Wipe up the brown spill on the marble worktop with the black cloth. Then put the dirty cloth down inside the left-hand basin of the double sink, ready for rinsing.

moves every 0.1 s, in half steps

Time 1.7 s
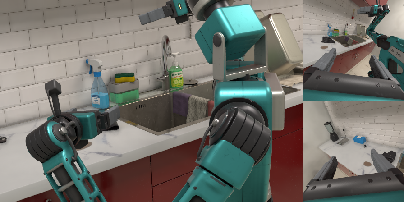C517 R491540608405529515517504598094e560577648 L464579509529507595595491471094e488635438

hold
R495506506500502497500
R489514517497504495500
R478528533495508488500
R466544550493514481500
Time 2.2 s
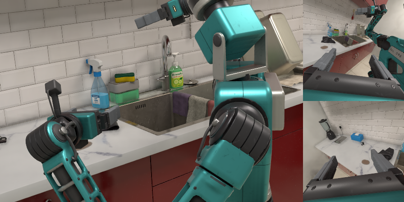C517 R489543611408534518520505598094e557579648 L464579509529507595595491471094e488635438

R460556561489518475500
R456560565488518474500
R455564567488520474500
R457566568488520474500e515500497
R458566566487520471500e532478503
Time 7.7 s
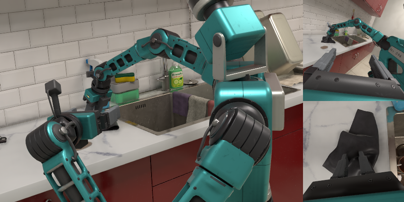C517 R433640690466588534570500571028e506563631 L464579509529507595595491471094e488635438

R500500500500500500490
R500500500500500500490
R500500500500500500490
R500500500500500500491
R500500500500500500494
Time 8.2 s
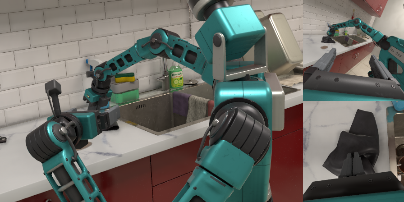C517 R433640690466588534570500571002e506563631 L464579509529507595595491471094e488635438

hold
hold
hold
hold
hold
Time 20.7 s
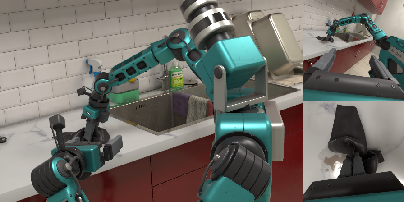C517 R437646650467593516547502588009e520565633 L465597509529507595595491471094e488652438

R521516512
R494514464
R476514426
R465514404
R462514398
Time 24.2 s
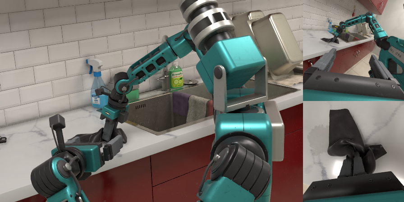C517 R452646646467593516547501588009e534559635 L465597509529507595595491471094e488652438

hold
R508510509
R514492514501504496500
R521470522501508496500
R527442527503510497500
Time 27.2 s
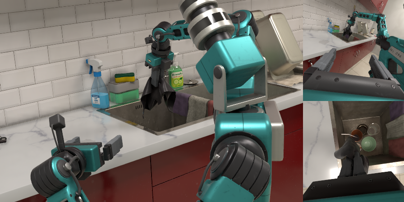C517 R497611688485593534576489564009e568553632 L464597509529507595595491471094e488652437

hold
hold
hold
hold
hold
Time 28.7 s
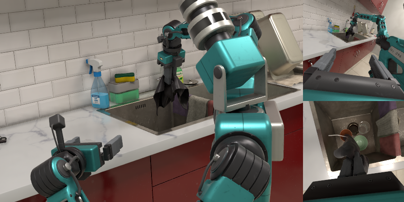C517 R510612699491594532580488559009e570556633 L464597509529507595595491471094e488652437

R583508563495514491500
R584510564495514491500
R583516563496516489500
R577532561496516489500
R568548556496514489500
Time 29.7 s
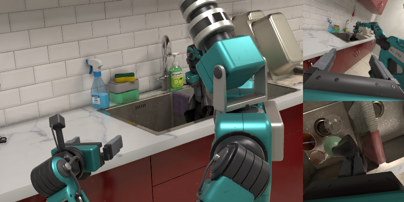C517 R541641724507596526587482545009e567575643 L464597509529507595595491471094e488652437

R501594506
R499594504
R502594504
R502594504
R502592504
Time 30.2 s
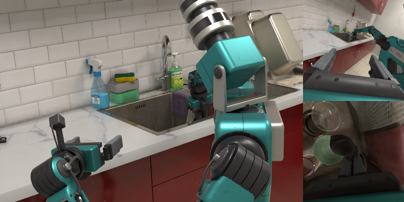C517 R541668725506597525587482546009e564587647 L464597509529507595595491471094e488652437

R500584503
R500570503
R502546501
R502524501
R502508501
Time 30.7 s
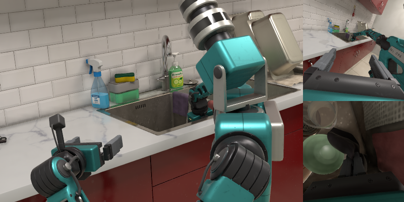C517 R541681725507596526587482545009e560598648 L464597509529507595595491471094e488652437

hold
hold
hold
hold
R500500500500500500529
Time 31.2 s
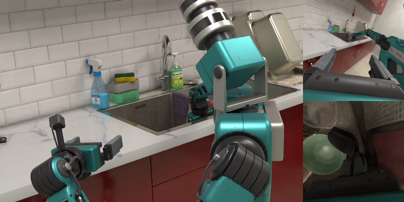C517 R541682726507596526587482546009e560598648 L464597509529507595595491471094e488652437

hold
hold
hold
hold
hold
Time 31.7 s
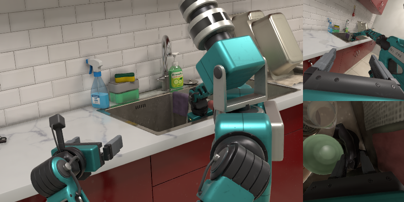C517 R542682726507596526587482546038e560598648 L464597509529507595595491471094e488652437

R500492500
R500474497
R498450496
R498430493
R498416493
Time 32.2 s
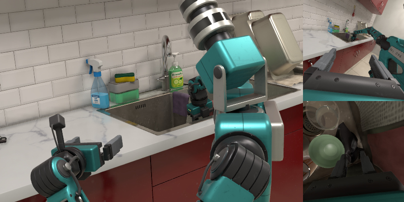C517 R541669725507596526587482545038e563590647 L464597509529507595595491471094e488652438

R498408493
R498406490
R499408486
R499410479498500499519
R501410470
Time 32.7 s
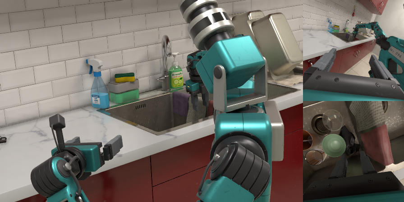C517 R541644720507596526587481545040e568574643 L464597509529507595595491471094e488652438

R503416461500500500540e530442470
R501422454499500502537
R503434456499500502540
R502450463
R502470476
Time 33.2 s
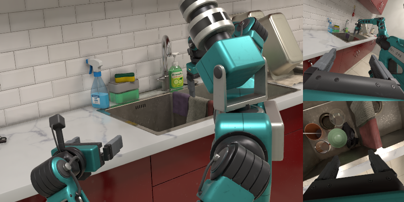C517 R542626710507596526587482545080e575559634 L464597509529507595595491471094e488652437

R500488490498500499500
hold
hold
hold
hold
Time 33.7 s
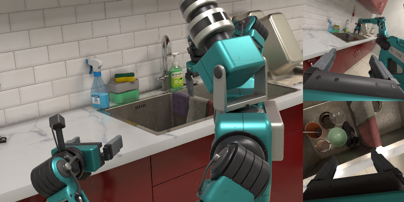C517 R542625709507596525587482546093e575558633 L464597509529507595595491471094e488652437

hold
hold
hold
hold
hold
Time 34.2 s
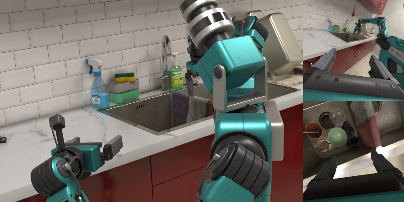C517 R542625709507596525587482546093e575558633 L464597509529507595595491471094e488652437

hold
hold
hold
hold
hold
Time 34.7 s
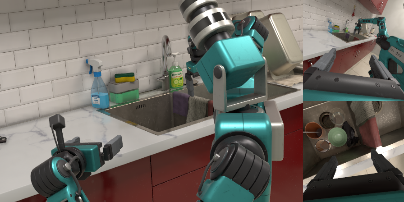C517 R542625709507596525587482546093e575558633 L464597509529507595595491471094e488652437

done
